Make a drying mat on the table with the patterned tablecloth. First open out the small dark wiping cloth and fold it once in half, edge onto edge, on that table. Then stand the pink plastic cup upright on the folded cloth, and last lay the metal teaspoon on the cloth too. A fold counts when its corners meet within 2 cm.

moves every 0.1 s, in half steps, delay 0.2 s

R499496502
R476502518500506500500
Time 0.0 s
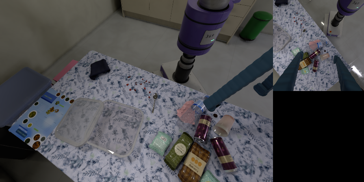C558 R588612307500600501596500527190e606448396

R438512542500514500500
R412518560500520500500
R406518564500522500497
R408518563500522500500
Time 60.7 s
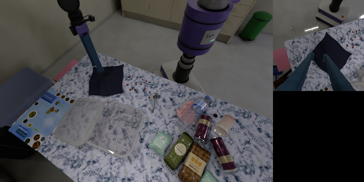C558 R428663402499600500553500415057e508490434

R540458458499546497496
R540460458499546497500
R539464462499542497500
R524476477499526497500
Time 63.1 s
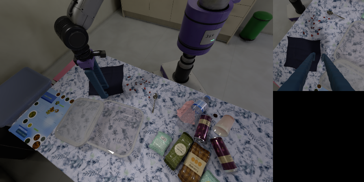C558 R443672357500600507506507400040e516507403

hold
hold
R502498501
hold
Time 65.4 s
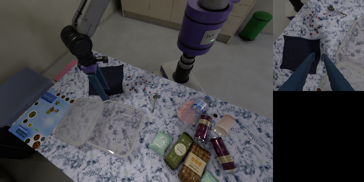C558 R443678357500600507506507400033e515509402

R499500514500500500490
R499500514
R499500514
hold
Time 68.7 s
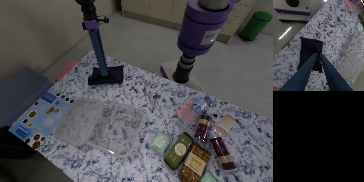C558 R441663392502595467505467406003e508482449

R496518569487500499500
R497520561492500499500
R497520551
R498520544
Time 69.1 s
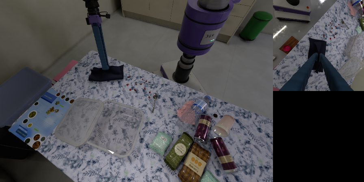C558 R440667408503591458506458409003e503486463

R498516538
R499508525
hold
hold
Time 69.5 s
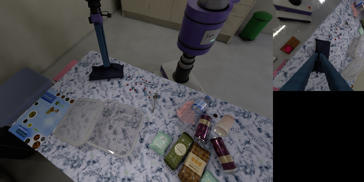C558 R439671417503591458505458410003e501488468

R501498498
hold
hold
hold
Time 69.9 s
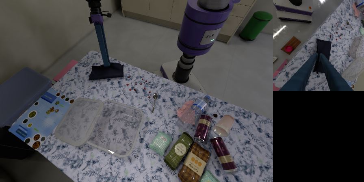C558 R439671417503591458506458409003e501488468

R507500503489506500500
R515504506478512500500
R514508508476512501500
R509512504478510500500
R504510500
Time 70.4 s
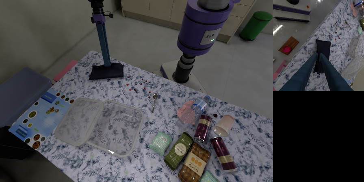C558 R441672418500587450501450413003e499489475

hold
hold
hold
R500498500498500499500
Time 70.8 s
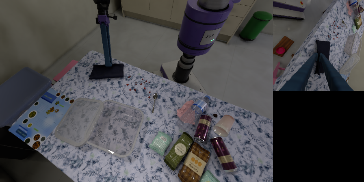C558 R442674418498583444498444417003e498492478

hold
hold
hold
R500496500500500500510
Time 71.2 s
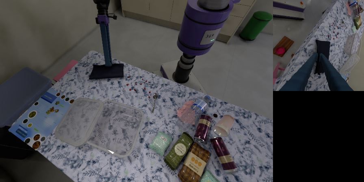C558 R442674418499583444498444417003e498492478

R500494500500500500514
R500492504
R501490509500500500516
R500482517
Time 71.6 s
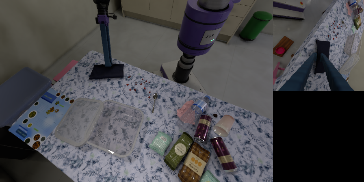C558 R442673418499583444498444417018e498492478

R498470521502500501540
R497448518504500500540
R499436508509498499540
R498448488522496498526
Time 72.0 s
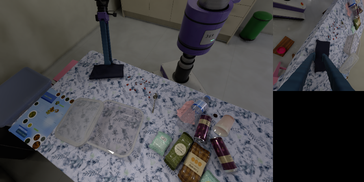C558 R442668422498583444498444417063e501486480

R498468471535494499536
R497480460541494499500
R496482462542494502500
R493482463540494501525
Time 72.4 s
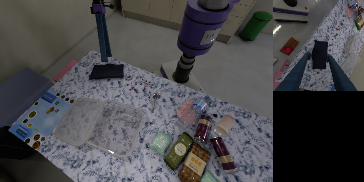C558 R441659418500592460501460408124e509476465

R496482462540494501500
R495482464540496501500
R496486473532496502500
R498492488516498502500
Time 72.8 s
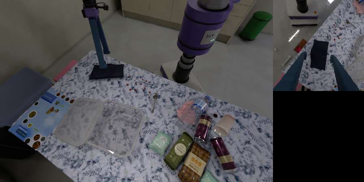C558 R440655411501599489505489401150e515476443

R500496500
hold
hold
R500518532500500500460
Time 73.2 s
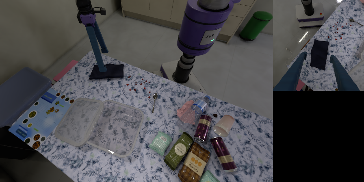C558 R440654408500600501506501400150e516477438

R498536564502500501460
R497544578502500501460
R497542572504500500460
R498544559504500500460
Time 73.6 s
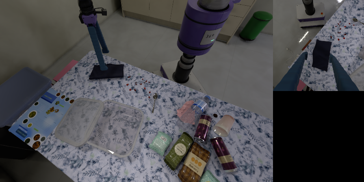C558 R439660417500600501506501400113e513479443

R498546542504500501460
R499546523504500501462
R502544507
R500530500
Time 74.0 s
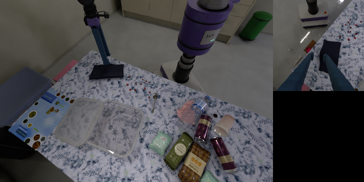C558 R439670429500600503506503400045e508484446

hold
R500496500499500502500
hold
hold
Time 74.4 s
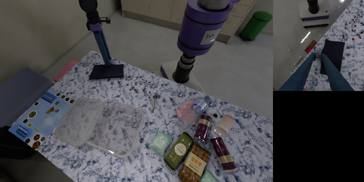C558 R439675429500600504506504400030e506486446

hold
R500502500
R500506500
R500508500
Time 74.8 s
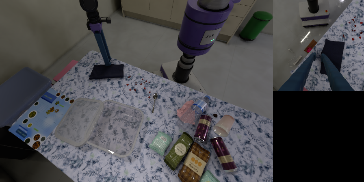C558 R439675429500600503506503400030e506486446

R500506500
R500506500
R500508500
R500496500
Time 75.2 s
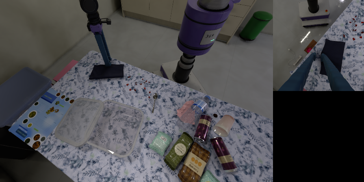C558 R439677429500600503506503400030e505488445

hold
hold
hold
hold
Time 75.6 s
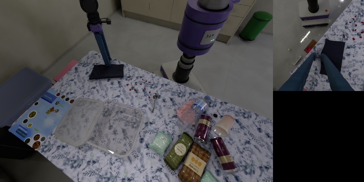C558 R439677429500600503506503400030e506488446

hold
hold
R502500501
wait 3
R496498500500496500500
R490498498500494500500
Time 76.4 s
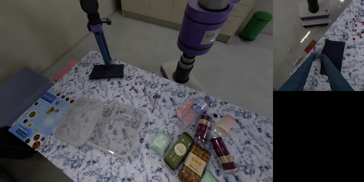C558 R439677429500600503506503400030e506487445

R488500497500492500500
R489500496500492500500
hold
hold
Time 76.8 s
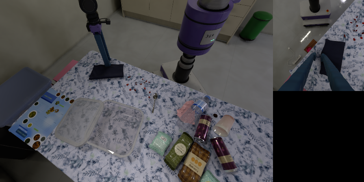C558 R437677428500600503511503401030e505489445

hold
hold
R499484497498500499500
R499470491494500500505
R497480480487498499500
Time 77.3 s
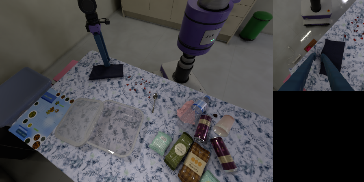C558 R437677428500600503512503401030e505488446

R498500471484498498500
R497508481488500497500
R498500493
hold
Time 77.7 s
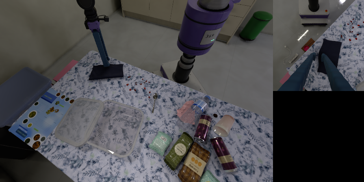C558 R436675424501600495513494401035e505487449

R500498500
hold
hold
hold
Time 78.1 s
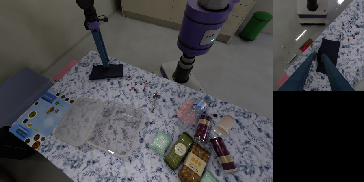C558 R436674423501600493513493401035e505487449

R500500500
R500504500
R500508500
R500508500
R500508500
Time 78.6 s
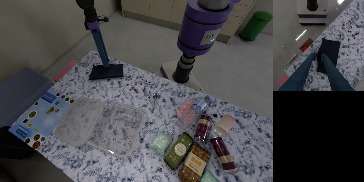C558 R436675423501600493513493401035e504488449

R500508500
R500510500
R500496500
hold
